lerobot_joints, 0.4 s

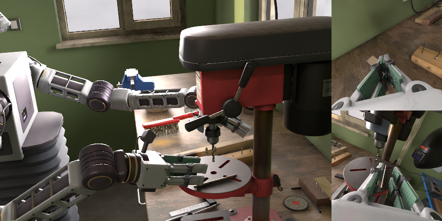R joints 4 54 34 96 -94 60 -31, 617 -618 269, 92 26 -31, 27 -96 0, 24. L joints 63 -6 -34 36 25 -40 3, 915 -23 70, 76 -32 -56, -38 -92 1, 0. Torso joints 330. Camera 484 -1432 752, 9 92 -37, 99 -12 -6
{"right_j1.pos": 3.9, "right_j2.pos": 54.4, "right_j3.pos": 33.7, "right_j4.pos": 95.9, "right_j5.pos": -93.6, "right_j6.pos": 60.5, "right_j7.pos": -31.1, "right_grip.pos": 22, "left_j1.pos": 63.4, "left_j2.pos": -5.8, "left_j3.pos": -33.5, "left_j4.pos": 36.5, "left_j5.pos": 25.4, "left_j6.pos": -39.8, "left_j7.pos": 2.7, "left_grip.pos": 0, "t1.pos": 330.3}

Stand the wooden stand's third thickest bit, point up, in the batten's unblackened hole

{"right_j1.pos": 3.9, "right_j2.pos": 54.3, "right_j3.pos": 33.7, "right_j4.pos": 95.9, "right_j5.pos": -93.6, "right_j6.pos": 60.5, "right_j7.pos": -31.1, "right_grip.pos": 22, "left_j1.pos": 63.4, "left_j2.pos": -6.1, "left_j3.pos": -33.5, "left_j4.pos": 35.2, "left_j5.pos": 25.6, "left_j6.pos": -38.7, "left_j7.pos": 2.2, "left_grip.pos": 0, "t1.pos": 330.3}
